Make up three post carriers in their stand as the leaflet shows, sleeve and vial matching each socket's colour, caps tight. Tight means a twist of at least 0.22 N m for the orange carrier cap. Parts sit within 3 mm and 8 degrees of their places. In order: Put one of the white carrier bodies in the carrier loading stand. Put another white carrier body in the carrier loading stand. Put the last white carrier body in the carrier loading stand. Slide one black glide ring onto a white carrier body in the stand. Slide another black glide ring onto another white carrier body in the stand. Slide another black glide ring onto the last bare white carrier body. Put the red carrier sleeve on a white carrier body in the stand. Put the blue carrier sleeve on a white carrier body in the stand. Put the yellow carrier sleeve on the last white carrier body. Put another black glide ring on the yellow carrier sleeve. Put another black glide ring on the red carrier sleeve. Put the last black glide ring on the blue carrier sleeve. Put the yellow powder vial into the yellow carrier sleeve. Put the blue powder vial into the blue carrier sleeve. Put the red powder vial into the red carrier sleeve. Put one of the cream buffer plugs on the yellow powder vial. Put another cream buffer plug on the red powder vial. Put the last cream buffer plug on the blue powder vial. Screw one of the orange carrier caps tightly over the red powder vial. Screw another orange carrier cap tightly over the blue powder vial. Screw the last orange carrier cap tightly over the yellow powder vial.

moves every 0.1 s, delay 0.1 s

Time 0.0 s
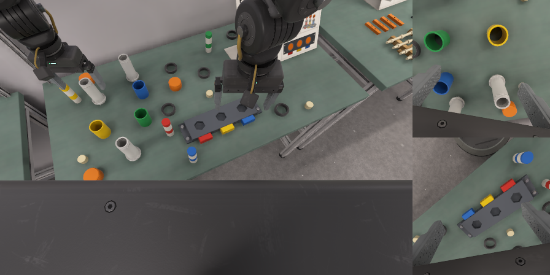C566 R524599320500600500400500501110e581513331 L408614349500600500400500501110e370523307

hold
R500497500 L500497500
R500490500e500490500 L500490500e500491500
R500482500e500482500 L500482500e500482500
R500477499e500477500 L501477499e500477500
R500481499e500481501 L500480499e500479501
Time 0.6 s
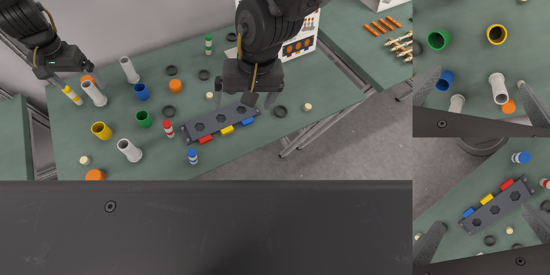C566 R524599320500600500400500501110e581513331 L408614349500600500400500501110e370523307

R500487500e500487501 L500487500e500486501
hold
L500500500
R500500500
hold
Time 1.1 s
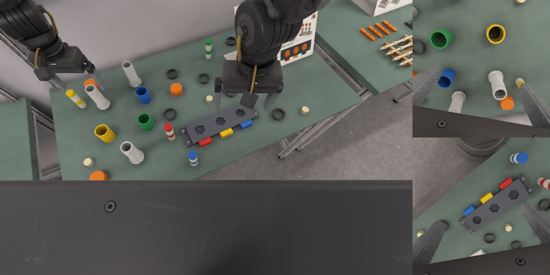C566 R524599320500600500400500500110e581514331 L408615348500600500400500501110e370523307

hold
L494506508500501500500
L486513518500503500460
L477522529500505500460
L473527535500506500460
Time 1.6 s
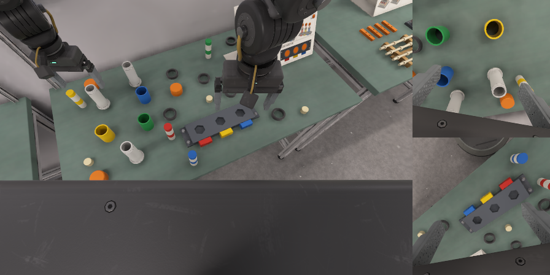C565 R524599320500600500400500500110e581514331 L403619355500600500400500504100e370526310

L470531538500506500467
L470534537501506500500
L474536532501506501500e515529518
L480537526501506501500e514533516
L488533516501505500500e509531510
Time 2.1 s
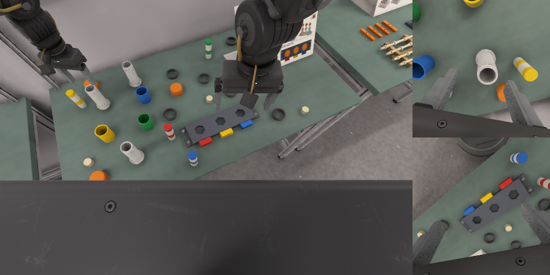C566 R524599320500600500400500500110e581513331 L390636371500600499401500515067e378539318

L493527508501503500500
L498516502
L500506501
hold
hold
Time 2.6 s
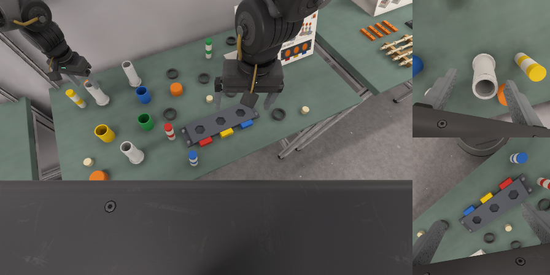C566 R524599320500600500400500500110e581513331 L389643374500600500402500517067e380545320

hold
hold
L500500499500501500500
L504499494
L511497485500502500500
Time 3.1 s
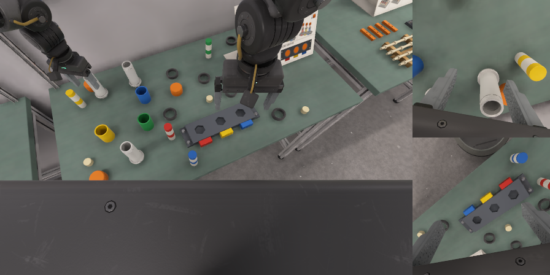C566 R524599320500600500400500500110e581513331 L389643373500600500402500518067e379545319

L521495473500504500500
L528493462500506500500
L533492456500507500500
L535492453500508500500
L537492452500508500500e490492490
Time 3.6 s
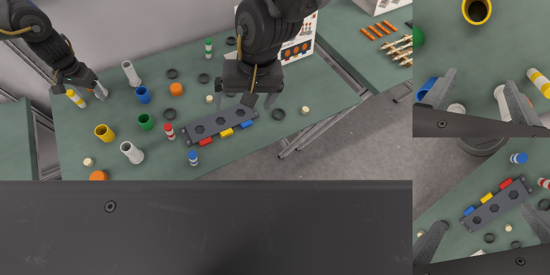C566 R524599320500600500400500500110e582513331 L403640355500600501404499528067e371542312

L537492451499507500500
L537492452499507499500
L536493452499508499500
L536494451499508500500
L537495450499508500500e514497514
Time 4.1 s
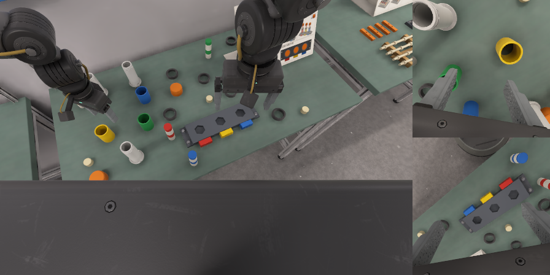C566 R524599320500600500400500500110e581513331 L420637331500600501408499540067e370541311

L536500453499507500500e522501520
L533508457499507500500e524509522
L525515467499506500500e524516521
L515520480499505499500e515517513
L507517490e508514505
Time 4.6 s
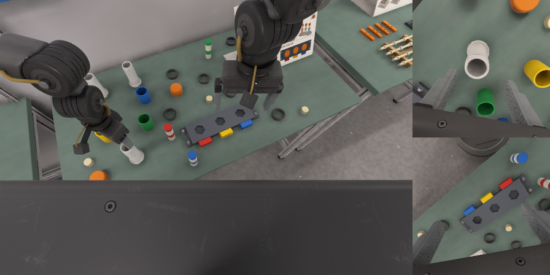C566 R524600320500600500400500500110e581514331 L434642313500600501413499550067e380546320

L502511496e502509502
L500502499500500500500e500502501
L500500499e500502500
R501499500
hold
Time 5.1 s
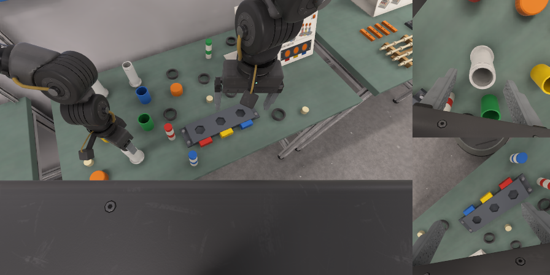C566 R524599320500600500400500500110e581514331 L435644312500600500414500551067e381548321

L500501501
L499505502
L498510503
L499518502
L500525500
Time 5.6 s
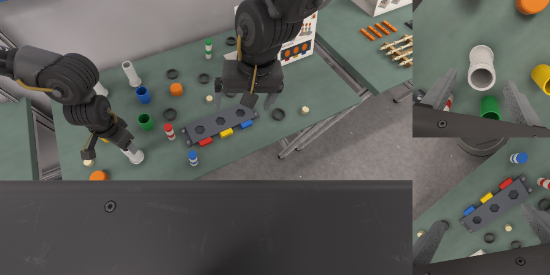C566 R524599320500600500400500500110e581513331 L435648313500600500414500550067e381551321

L500530500
L500531500
L500527500
L500519500501500500460
L500510500501500500460
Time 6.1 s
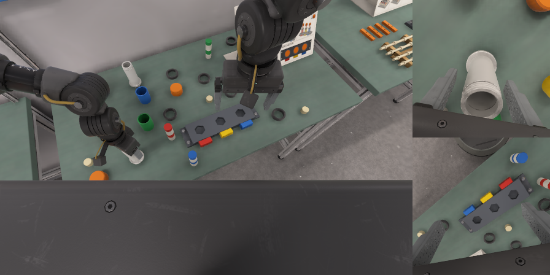C566 R524599320500600500400500500110e581513331 L435661313500600500414500551064e382562319

L500504499500500500460
L500501500500500500460
L500500500500500500490
L500500500500500500490
L500500500500500500490
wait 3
R505507507498506500500e507501499 L501488500
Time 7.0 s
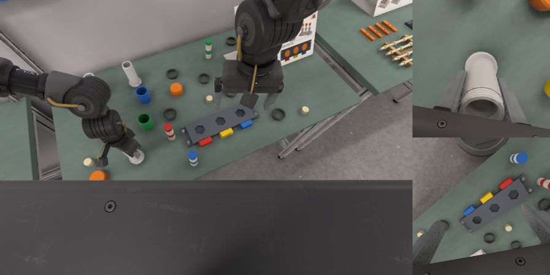C566 R524599320500600500400500500110e581513331 L434662313500600500414500551042e381563319

R511514515495511500500e514502498 L503475501500501500500e503478506
R516520521493516501500e518502497 L511461505500502500500
R518522524492517502475e520507498 L521456510500503500500
R518523525492518502500e521517501 L532457514500503500500
R517523525492519502500 L540462518499504500500
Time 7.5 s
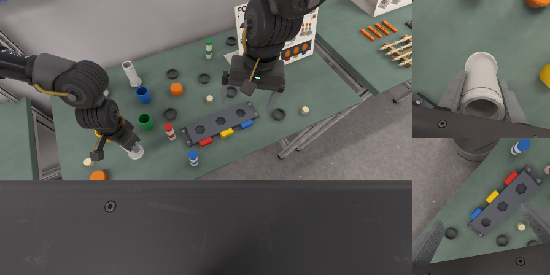C566 R530607328498599490403500522106e590517330 L440647315500600501415500553042e388549325

R516522525493519503500 L546470521499504500500
R516523525493519503500 L549476524500503500500
R516523525494518504500 L552481524500503500500
R515523524494518504500 L553485524500503500500
R515523524494518505500 L554490524500503500500e550490513
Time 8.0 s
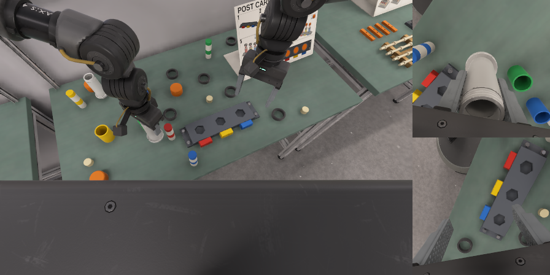C566 R538619341487597480415500552085e600530330 L463634326500600500418500558042e412539335

R514525524494519505500 L554494524501503500500e551494510
R513526523494518505500 L553501525501504499500e550500507
R512527522495518505500 L550509523500504499500
R511527522495518506500 L541521520500503499500
R510530520496519507500 L531531514501502500500
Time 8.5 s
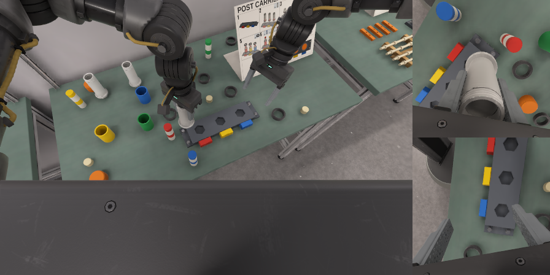C566 R544632352472593476435500576085e605543329 L489634337500600499422501563042e436541338

R509531518496519507500 L518532509501502500500
R507532516497519507500 L508526504
R505534514497519507500 L501516500
R503535511497518507500
R501530507498515507500
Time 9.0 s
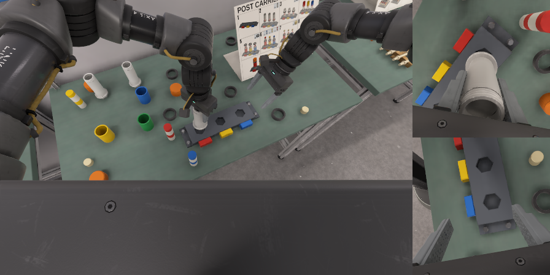C566 R548648361454587481463500593085e611559326 L496647341500600500423500564042e442549338

R500524504499512505500 L499499500500501500500
R499514502500507503500
L499500500500500500500
L499500500
hold
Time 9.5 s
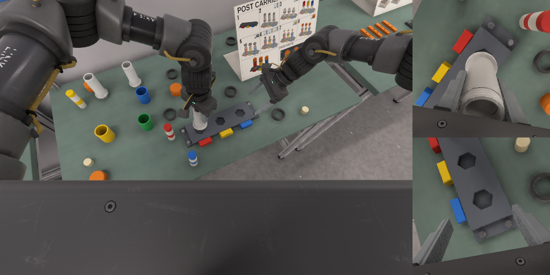C566 R548656363446583487476500597085e612566323 L496647341500600500424500565042e442549338

hold
hold
L500501500
L499509500
L498518501
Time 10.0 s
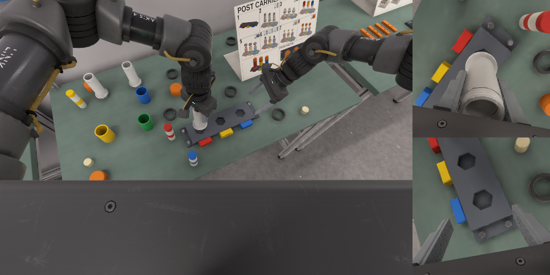C566 R548656363446583487476500597085e613566324 L496647341500600500424500565042e442550338

L498521501
L499520500
L500515500
R501500499 L501511499500501500500
L500507500500506500500
